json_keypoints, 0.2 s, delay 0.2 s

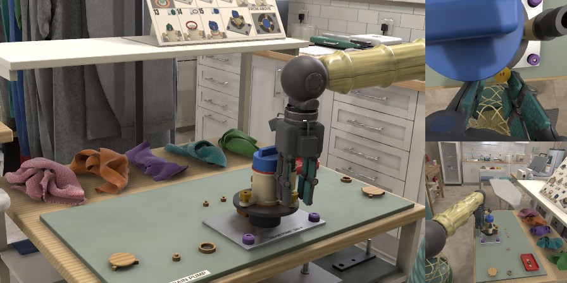R 539 -226 106, 0 -1 -100, -53 -85 1, 31. Camera -42 660 533, 64 -71 -30, -73 -68 3
{"arm": {"points": [538.4, -224.6, 226.3, 552.5, -203.8, 106.2, 525.1, -247.2, 106.4]}}

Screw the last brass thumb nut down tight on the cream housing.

{"arm": {"points": [536.4, -240.9, 225.0, 530.1, -216.0, 105.0, 543.3, -265.8, 105.0]}}
